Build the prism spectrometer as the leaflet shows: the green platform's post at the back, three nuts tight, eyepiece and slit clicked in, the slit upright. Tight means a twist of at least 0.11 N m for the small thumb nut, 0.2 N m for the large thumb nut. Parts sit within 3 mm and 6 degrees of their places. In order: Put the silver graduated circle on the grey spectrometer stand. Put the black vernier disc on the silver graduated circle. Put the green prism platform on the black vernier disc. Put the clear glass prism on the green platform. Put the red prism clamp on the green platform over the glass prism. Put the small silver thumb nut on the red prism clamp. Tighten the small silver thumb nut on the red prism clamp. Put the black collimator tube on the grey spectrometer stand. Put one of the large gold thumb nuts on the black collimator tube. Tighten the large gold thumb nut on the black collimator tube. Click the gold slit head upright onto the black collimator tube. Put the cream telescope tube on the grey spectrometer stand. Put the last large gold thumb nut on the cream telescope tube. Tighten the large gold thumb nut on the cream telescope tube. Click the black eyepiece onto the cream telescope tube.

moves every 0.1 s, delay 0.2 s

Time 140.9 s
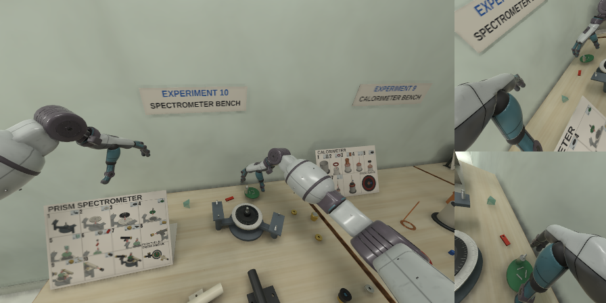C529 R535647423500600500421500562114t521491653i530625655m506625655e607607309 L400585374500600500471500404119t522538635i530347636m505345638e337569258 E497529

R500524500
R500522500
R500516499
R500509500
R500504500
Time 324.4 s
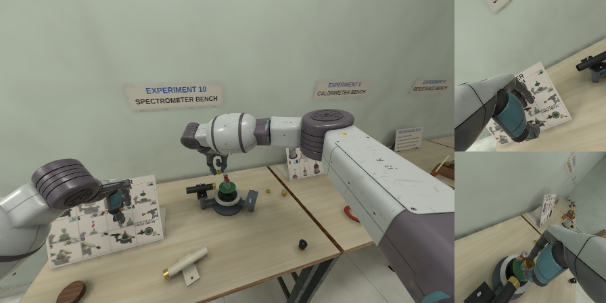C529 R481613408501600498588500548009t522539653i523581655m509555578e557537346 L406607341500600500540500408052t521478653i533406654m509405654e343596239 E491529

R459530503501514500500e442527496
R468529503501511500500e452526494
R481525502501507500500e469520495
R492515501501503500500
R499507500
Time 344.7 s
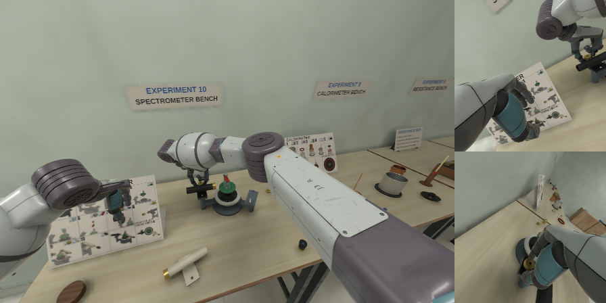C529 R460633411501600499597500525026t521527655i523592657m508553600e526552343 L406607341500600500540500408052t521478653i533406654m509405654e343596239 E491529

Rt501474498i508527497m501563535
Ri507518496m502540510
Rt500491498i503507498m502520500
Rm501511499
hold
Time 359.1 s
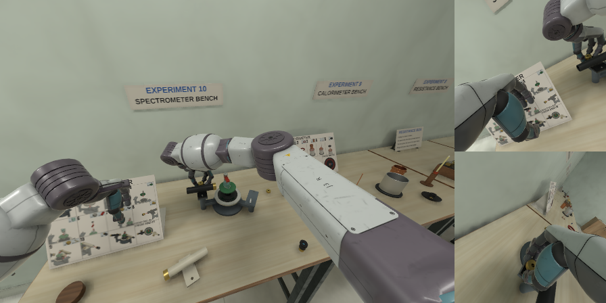C529 R462634412500600501593500537025t521534652i534572653m509586655e532552344 L406607340500600500540499408052t521478653i533406654m509405654e344596238 E491529

R502499494499505499500
R501498498500499500500
hold
hold
hold
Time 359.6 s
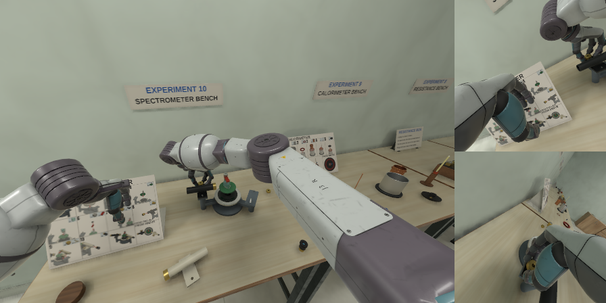C529 R461634413500600501594500534024t520534652i534571653m509585655e530553344 L406607340500600500540499408052t521478653i533406654m509405654e344596239 E491529

hold
R500499499500500500500
hold
hold
hold
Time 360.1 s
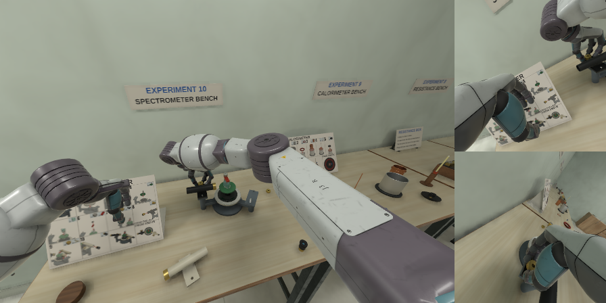C529 R461634413500600501594500534024t520534652i533570652m508585655e529553344 L406607340500600500540500408052t521478653i533406654m509405654e343596239 E491529

hold
R500500500
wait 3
Rt504529491i499492497
Rt503520494i500499499m499487495
Rt501505499i501512502m500496498
Rt501493501i501516503m500503500
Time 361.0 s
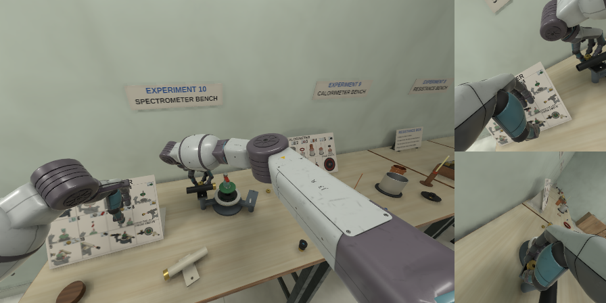C529 R461634413500600501594500533022t521535652i533568652m509586655e529553344 L406607341500600500540500408052t521478653i533406654m509405654e343596239 E491529

Rt501491501i501519503m500503500
Rt500490501i500518502m500504500
Rt500496500i500509500m500502500
R500500500i500502500
Rt500501500i500498500
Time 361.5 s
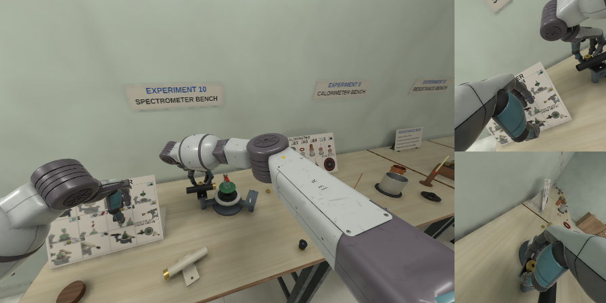C529 R461634413500600501594500533044t521526653i534591655m509589655e529554344 L406607341500600500540500408052t521478653i533406654m509405654e343596239 E491529

Ri500498500
Ri500498500
Ri500499500
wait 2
Rt500496501i499506501m500495497
Rt500484502i496519502m498479484
Rt500473501i493528501m498470465
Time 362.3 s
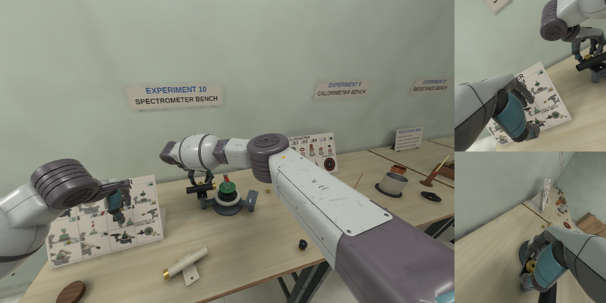C529 R461634413500600501594500533043t521526653i533590655m509589654e529553344 L406607341500600500540500408052t521478653i533406654m509405654e343596239 E491529

Rt501469499i492528499m500472448
Rt500475497i493520497m500479453
Rt500485497i495512497m501489469
Rm501499490
hold
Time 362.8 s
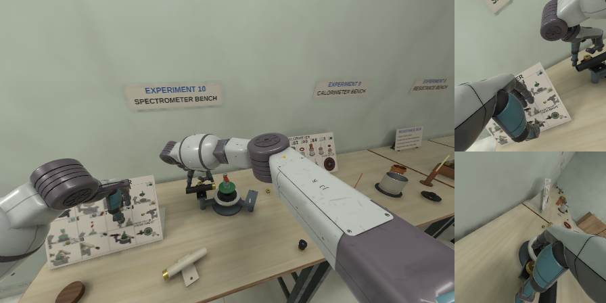C529 R461634413500600501594500533081t521489653i523627654m508554596e529553344 L406607341500600500540500408052t521478653i533406654m509405654e343596239 E491529

Rt500505501i499499500
R502498499500503500500t500509501i499496501
R501497495499505500500t500511501i499493502
R499497494499506500500t500511500i500491501
R499497495499505500500t500510500i500489501
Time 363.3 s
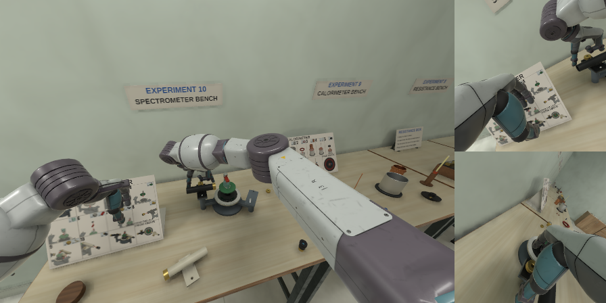C529 R461634412500600500595500530074t522496653i521625654m508554593e529553344 L406607341500600500540500408052t521478653i533406654m509405654e343596239 E491529

R499498498499503500500t500511500i500489500
Rt500511500i500490500
Rt500511500i500490500
Rt500511500i500489500
Rt500510500i500489500
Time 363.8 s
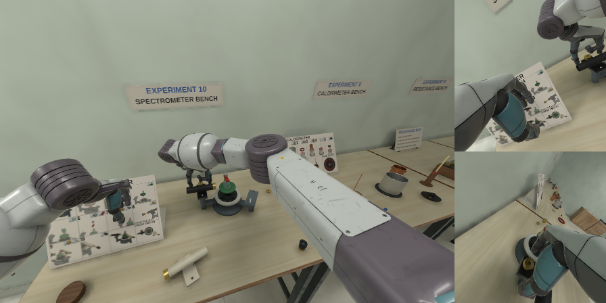C529 R461633411500600499597500525049t522512653i521608655m508554593e528554344 L406607341500600500540500408052t521478653i533406654m509405654e343596239 E491529

Rt500509500i500489500
Rt500508500i501490500
Rt500508500i501489500
Rt500500499i500497500
Rt500504499i500493499m500500497
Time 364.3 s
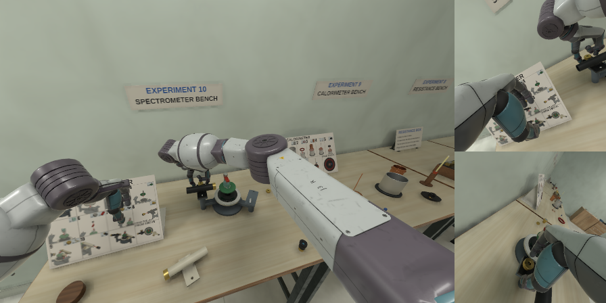C529 R461633411500600499597500525027t522526653i522591655m508554593e528554344 L406607341500600500540500408052t521478653i533406654m509405654e343596239 E491529

Rt499500500i500497500m500501500
Rt500502501i501495500m500500501
Rt500503500i501496500
Rt500504500i500495500
Rt500505500i500495500
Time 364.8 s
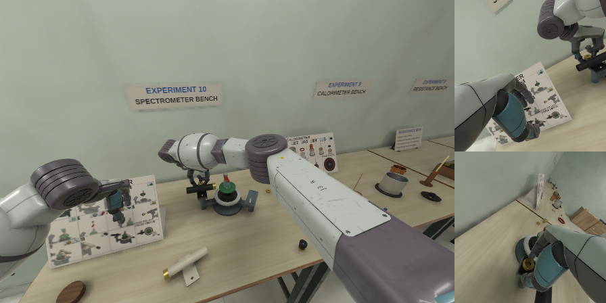C529 R461633411500600499597500525021t521528653i523585655m509554593e528554344 L406607341500600500540500408052t521478653i533406654m509405654e343596239 E491529

Rt500504500i500496500
Rt500504500i500499500
Rt500504500i500501500
Rt500504500i500501500
Rt500504500
